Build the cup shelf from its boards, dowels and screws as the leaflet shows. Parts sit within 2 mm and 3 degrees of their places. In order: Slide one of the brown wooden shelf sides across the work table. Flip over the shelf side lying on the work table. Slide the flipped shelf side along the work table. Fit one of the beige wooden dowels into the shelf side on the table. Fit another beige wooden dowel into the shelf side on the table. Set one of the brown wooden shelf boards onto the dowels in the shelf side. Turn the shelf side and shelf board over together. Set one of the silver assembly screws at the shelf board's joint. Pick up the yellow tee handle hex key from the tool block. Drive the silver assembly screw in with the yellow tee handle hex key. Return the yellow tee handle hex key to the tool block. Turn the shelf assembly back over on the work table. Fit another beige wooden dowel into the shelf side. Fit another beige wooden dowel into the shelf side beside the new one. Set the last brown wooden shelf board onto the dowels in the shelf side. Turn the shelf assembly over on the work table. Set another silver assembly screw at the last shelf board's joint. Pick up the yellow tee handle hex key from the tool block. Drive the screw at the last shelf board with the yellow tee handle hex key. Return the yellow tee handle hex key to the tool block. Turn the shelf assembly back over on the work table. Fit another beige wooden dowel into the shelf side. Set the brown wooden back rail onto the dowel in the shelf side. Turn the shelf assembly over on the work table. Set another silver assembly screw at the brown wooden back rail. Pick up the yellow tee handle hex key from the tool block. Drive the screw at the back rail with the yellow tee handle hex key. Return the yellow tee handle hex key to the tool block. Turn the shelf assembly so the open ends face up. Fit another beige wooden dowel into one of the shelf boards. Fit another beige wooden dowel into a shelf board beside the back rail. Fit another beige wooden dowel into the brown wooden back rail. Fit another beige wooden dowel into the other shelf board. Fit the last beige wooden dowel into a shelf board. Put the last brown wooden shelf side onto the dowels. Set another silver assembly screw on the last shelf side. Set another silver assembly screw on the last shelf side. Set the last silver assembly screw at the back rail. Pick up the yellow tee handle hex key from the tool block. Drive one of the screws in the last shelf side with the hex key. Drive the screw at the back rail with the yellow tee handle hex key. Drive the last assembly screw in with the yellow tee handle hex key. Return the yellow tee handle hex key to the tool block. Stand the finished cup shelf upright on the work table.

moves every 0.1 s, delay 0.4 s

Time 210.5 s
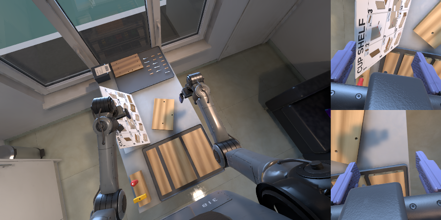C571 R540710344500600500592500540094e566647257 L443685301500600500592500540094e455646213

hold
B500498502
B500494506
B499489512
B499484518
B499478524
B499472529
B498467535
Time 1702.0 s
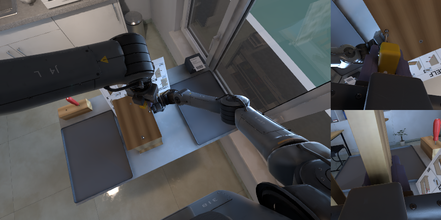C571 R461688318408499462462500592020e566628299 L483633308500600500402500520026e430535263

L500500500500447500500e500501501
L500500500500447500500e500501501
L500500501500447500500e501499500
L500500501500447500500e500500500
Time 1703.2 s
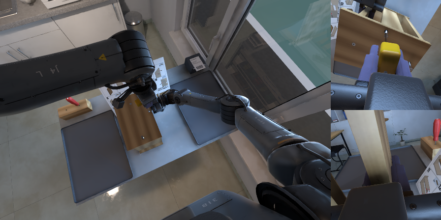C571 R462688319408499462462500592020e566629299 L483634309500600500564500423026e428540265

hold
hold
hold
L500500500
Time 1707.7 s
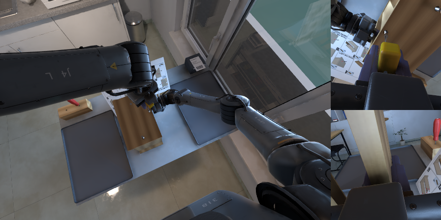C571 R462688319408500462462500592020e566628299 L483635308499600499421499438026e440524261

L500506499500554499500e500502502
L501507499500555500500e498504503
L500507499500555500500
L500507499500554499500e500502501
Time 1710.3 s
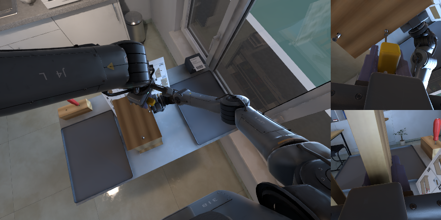C571 R462688319408500462462500592020e566628299 L482634308500600500534500594026e441521259

L500500500500447500500
L501500500500447500500
L501500500500448501500
L501500500500448501500
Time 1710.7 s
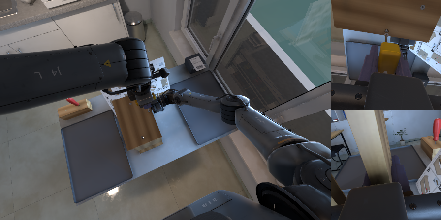C571 R462688319408499462462500592020e566628299 L482634308500600500455500589026e436527261

L500500501500447500500e494512504
L500500501500447500500
L501500500500447500500
L500501500500447500500e497510502
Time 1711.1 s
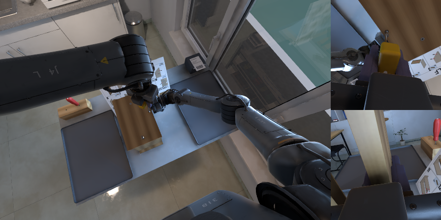C571 R462688319408499462462500592020e566628299 L483633308500600500404500528026e431533263

L500501500500447501500e501501500
L500500500500447500500e501500500
L500500500500447500500e500499500
L499500501499447500500e500501501
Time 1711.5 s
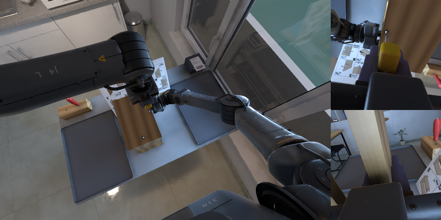C571 R462688319408499462462500592020e566628299 L483634308500600500414500449026e428539264

L500500501500447500500e501499500
L500500500500447500500
L500500500500447500500e500500500
L500500500500447500500e500499500
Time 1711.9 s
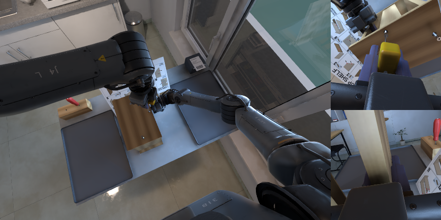C571 R462688319408499462462500592020e566628299 L483634308500600500479500402026e428540265

L499500500500447500500e501497499
L499500500500447500500
L500499500500451500500e497507501
L500500500500470500500
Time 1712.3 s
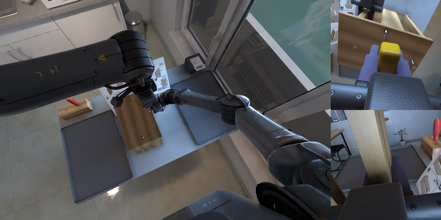C571 R462688318408500462462500592020e566628299 L483634308500600500557500418026e428540265

hold
hold
L500499500500500500500
hold
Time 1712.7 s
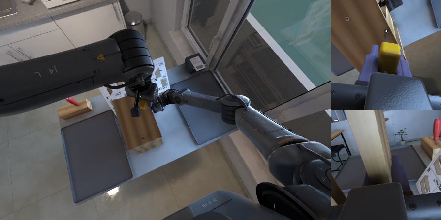C571 R461688318408500462462500592020e567628299 L482633308500600500598500478026e427541265

hold
hold
hold
L499500500500502500500
L499502500
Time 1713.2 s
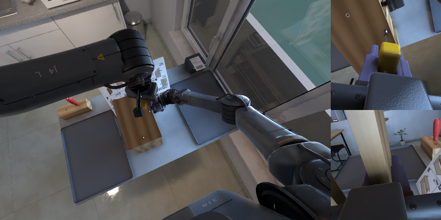C571 R462688319408499462462500592020e567628299 L482633308500600500598500481026e427542265

L499503499
L500503499
L500502500
L500503500
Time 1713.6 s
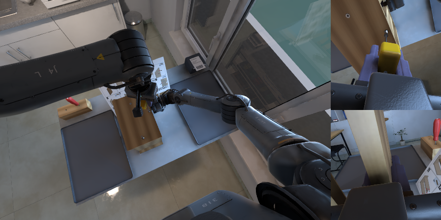C571 R462688319408499462462500592020e567628299 L482634308500600500598500480026e427542265

L500504500
L500504500
hold
hold
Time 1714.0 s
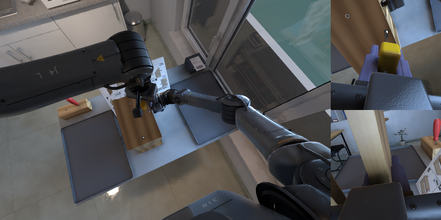C571 R462688318408499462462500592020e567628299 L482634308501600500598500480026e427542265

L500504499
L500505499500504500500
L500505499500522500500
L500505499500542500500e505491499
L500506499500552500500
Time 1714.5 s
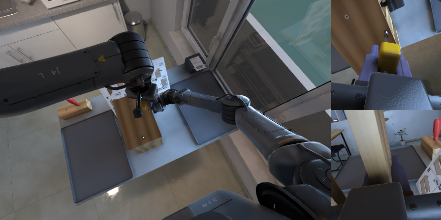C571 R462688318408499462462500592020e567628299 L482635308500600500598500480026e427543265

L500506499500555500500
L500506499500555500500e509487498
L500506499501555500500
L501506499501554500500
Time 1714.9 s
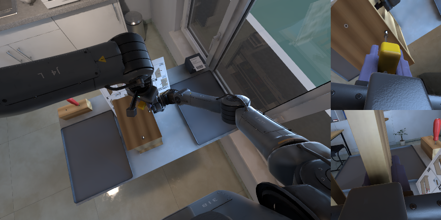C571 R462688318408499462462500592020e567628299 L482635308501600500586499450026e428540265

L501506499501554500500e511488498
L501506499501555500500
L500506499501555500500
L500506499501555500500e512488497
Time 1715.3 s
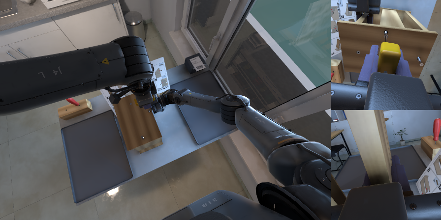C571 R462688318408499462462500592020e566628299 L482636308501600499522499402026e431535263

L500506499501555500500
L500506499501555500500
L500506499501555500500e515489496
L500506499500555500500e509494498
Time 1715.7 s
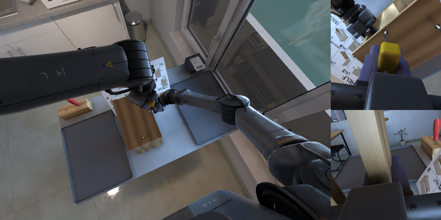C571 R462688318408499462462500592020e566628299 L483636308500600499445499417026e435529262

L500506499500555500500e504499501
L500506499501554500500e501501501
L500506499501554500500e498503502
L500506499500555499500e500503502
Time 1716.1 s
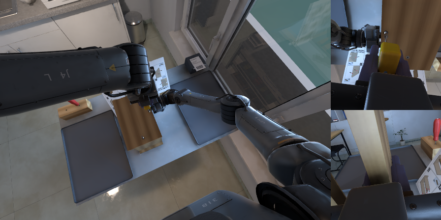C571 R462688318408500462462500592020e567628299 L483636308500600499401500483026e441523260

L500506499500555499500e501502501
L500506499500555500500e501503502
L500506499500555500500e501503502
L500506500500555500500e500503502
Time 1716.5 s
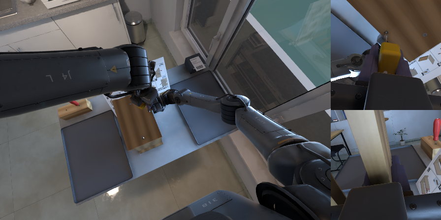C571 R462688318408500462462500592020e566628299 L482636308499600500420499560026e442522259

L500506500500555500500e498505503
L500506500500555500500
L500506499500551500500
L500506499500532500500
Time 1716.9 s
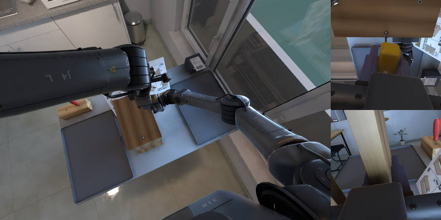C571 R462688318408500462462500592020e566628299 L482636308500600500489500599026e442522259

L500506499500512500500
hold
hold
L500503498
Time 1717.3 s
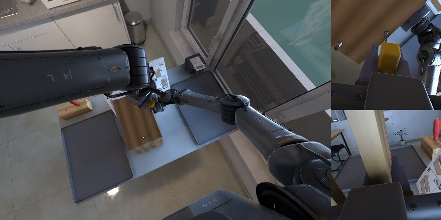C571 R462688318408500462462500592020e566628299 L482636308500600500563500578026e444520259

L499500498500500501500
L500497498500499501500
L500495499499496500500
L500496499499477500500
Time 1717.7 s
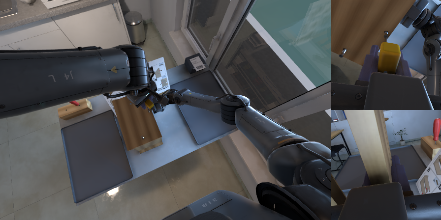C571 R462688318408500462462500592020e566628299 L482636308501600500570500571026e444520259

L500498499500457500500
L500499500500449500500
L500500500500448500500
L500500500500447500500
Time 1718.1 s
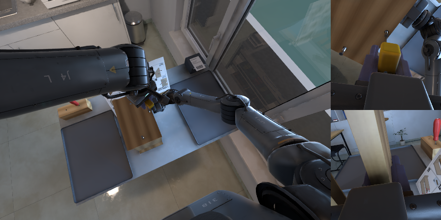C571 R462688318408500462462500592020e566628299 L482635308500600500564500577026e444519258

L501500500500447500500
L500500500500448501500
L500500500500448501500
L500500500500447500500
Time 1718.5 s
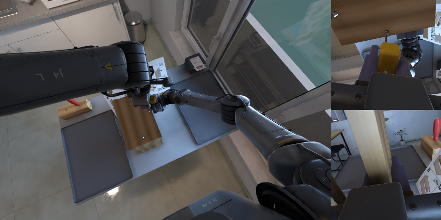C571 R462688319408499462462500592020e566628299 L482634308500600500491500600026e438524260

L501500501500447500500e493513504
L501500501500447500500
L500500500500447500500
L500500500500447500500e494512503
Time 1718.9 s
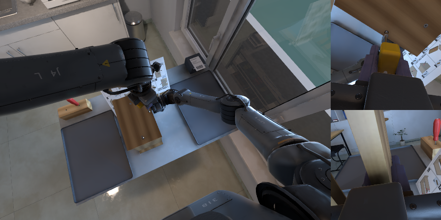C571 R462688319408499462462500592020e566628299 L482634308500600500422500562026e433530262

L501500501500448500500
L500500501500447500500e497510503
L500501500499447500500e500503501
L500500500500447500500e501500500
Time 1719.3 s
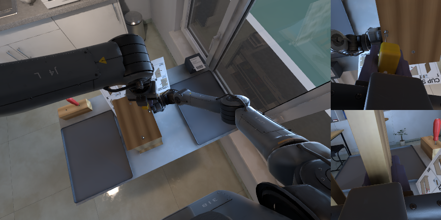C571 R462688319408499462462500592020e566628299 L482634308500600500401500485026e429537264

L500500500500447500500e501499500
L500500501500447500500e500500500
L499500501500447500500e501499500
L499500500500448500500
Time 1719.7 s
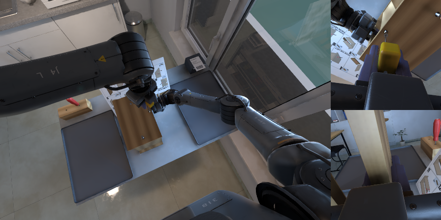C571 R462688319408499462462500592020e566628299 L483635308500600499443500418026e428541265

L500499500500448500500e500500500
L500500500499447500500e501499500
L500500499499447500500e501498500
L500500499500447500500e499501500
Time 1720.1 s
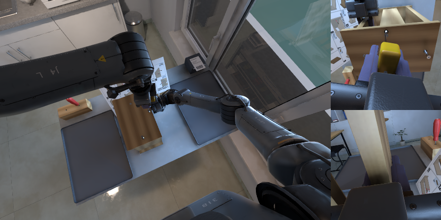C571 R462688319408499462462500592020e566628299 L482634308500600500521500402026e428540265

L500500500500451500500
L500500500500470500500
L499500500500490500500
L499500500500498500500
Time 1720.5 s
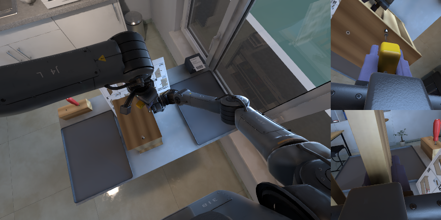C571 R461688318408499462462500592020e566628299 L482634308500600500586500449026e428541265

hold
hold
hold
L500500501
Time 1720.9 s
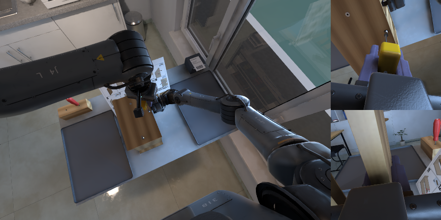C571 R462688319408499462462500592020e566628299 L482634308501600500599499483026e427543265

L500501501
L500502500
L500503500
L500503500
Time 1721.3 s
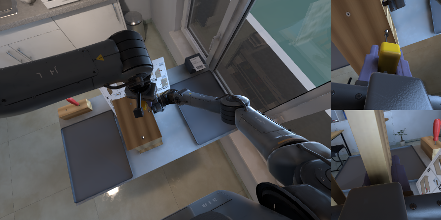C571 R462688318408499462462500592020e566628299 L482635308500600500599500484026e427543265

L500503500
L500504500
hold
hold
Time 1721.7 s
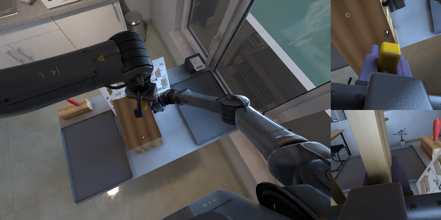C571 R462688318408499462462500592020e566628299 L482635308501600500599499484026e427544265

L499504500
L499505500501504501500
L500505500501523501500e504494500
L500506501501542500500
L499506501501552500500e507488498
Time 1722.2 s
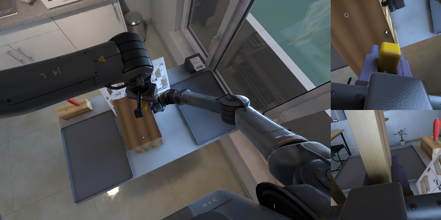C571 R462688318408499462462500592020e566628299 L482636308501600500599499484026e427544266

L499505501501555500500
L500505500502555501500
L500505500502555501500e510486498
L500505500502555500500
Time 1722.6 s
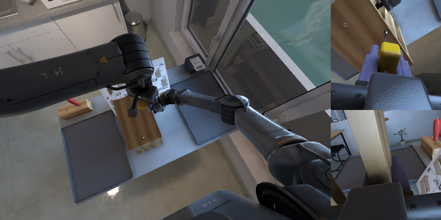C571 R462688319408499462462500592020e566628299 L482637309501600499588499453026e428542265

L499505500502555500500
L500505500502555500500e512486497
L500505500501555501500
L500505500502556500500
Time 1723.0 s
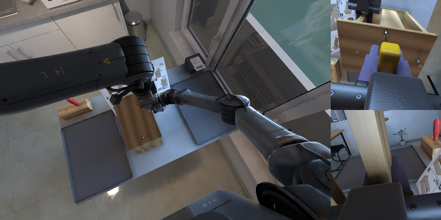C571 R462688319408499462462500592020e566628299 L482636309501600498526498403026e431535264

L500505500502556500500e512487496
L500505500502555500500
L500505500502555500500
L500505500501555500500e509494498
